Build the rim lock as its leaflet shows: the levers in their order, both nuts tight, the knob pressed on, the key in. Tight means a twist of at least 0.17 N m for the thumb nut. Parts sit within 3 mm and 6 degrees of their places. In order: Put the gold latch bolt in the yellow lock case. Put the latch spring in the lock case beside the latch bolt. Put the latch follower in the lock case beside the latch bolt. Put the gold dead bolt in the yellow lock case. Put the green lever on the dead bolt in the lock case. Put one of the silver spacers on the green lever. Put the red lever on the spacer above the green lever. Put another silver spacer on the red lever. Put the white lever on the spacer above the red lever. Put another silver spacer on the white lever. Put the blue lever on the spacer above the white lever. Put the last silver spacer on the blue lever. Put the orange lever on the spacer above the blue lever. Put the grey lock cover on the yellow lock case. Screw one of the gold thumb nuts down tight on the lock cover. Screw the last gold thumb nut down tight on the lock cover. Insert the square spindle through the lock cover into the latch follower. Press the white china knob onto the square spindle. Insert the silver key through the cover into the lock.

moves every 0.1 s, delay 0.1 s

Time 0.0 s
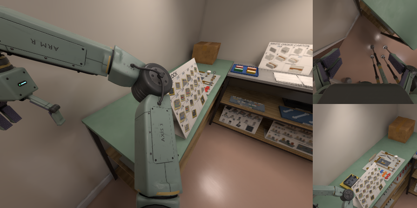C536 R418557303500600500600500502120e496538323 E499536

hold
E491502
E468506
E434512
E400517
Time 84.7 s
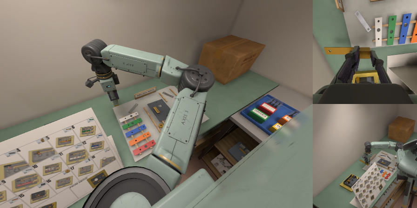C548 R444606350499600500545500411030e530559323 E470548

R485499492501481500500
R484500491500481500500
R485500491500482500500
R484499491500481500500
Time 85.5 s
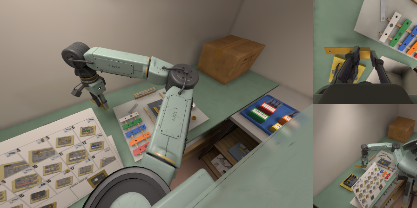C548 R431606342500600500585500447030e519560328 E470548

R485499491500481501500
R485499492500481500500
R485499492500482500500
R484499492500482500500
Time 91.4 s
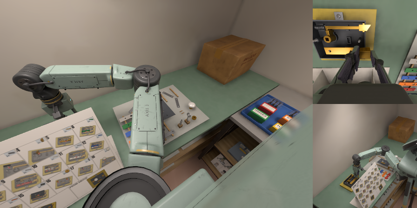C548 R401616324499600500586500551030e490565333 E470548

R500507500
R500508500
R500508500
R500507500
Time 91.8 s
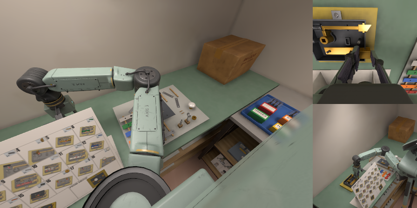C548 R401619325500600500586500551030e491566333 E470548

R501505500
R501503500
hold
hold
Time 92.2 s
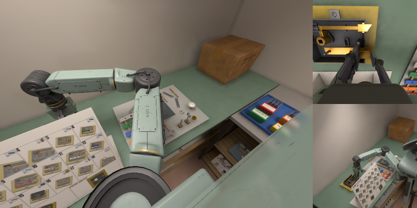C548 R401621325499600500586501551030e491568334 E470548

R500499500
hold
hold
R500500500500500500515
R500500500500500500507
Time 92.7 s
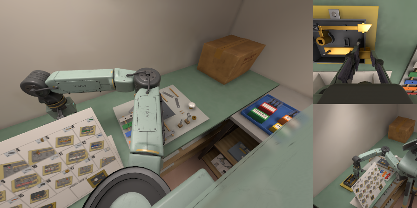C548 R401621325499600500586501551030e491567333 E470548

hold
hold
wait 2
R500497500
R500493500
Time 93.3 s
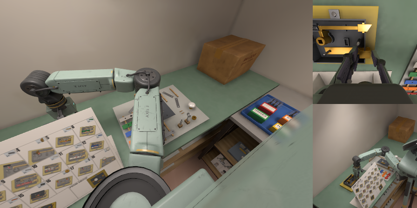C548 R401621325499600500586501551037e491567333 E470548

R500486500
R501480500
R502477501500502500500
R505477503500504500500
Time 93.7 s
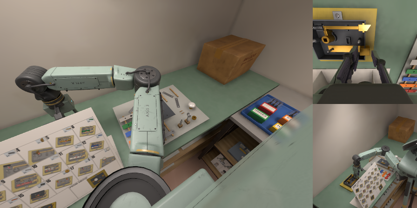C548 R401615324499600500586501551037e491563333 E470548

R511483506500508499500
R517489509500512500500
R522495511500515500500
R524498512500517500500
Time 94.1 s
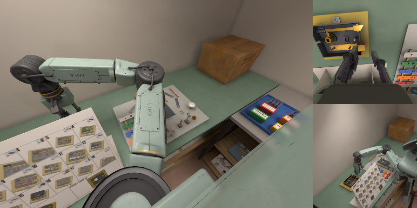C548 R406608327499600500592501539037e497560332 E470548

R524500512500518500500
R525500513500519500500
R525499513499518500500
R526499513499518499500
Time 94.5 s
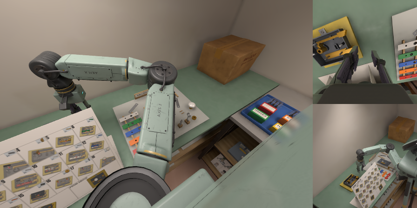C548 R416608333499600501599501514037e508560331 E470548

R525499513500518499500
R525500512500518500500
R525500512500518500500
R525500513500518500500
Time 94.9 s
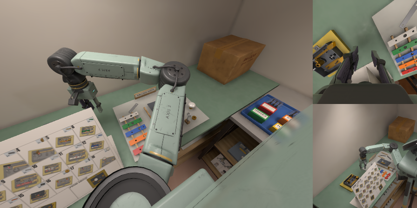C548 R427608338499600500599501488037e518559328 E470548

R524499513500518500500
R525499513500518500500
R525500512500518500500
R526501511500518499500
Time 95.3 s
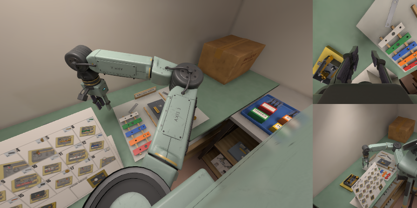C548 R437607343499600500593501463037e527558324 E470548

R527503507500518499500
R529505501500518500500
R532510493500518500500
R533513487500518500500
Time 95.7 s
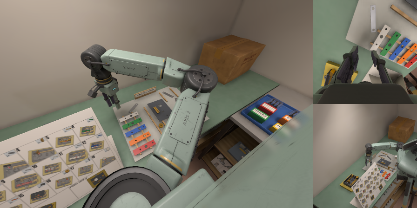C548 R449609345499600501580501440037e537559319 E470548

R535515483499518500500
R537516482499518500500
R535516483499517500500
R529516485500515500500
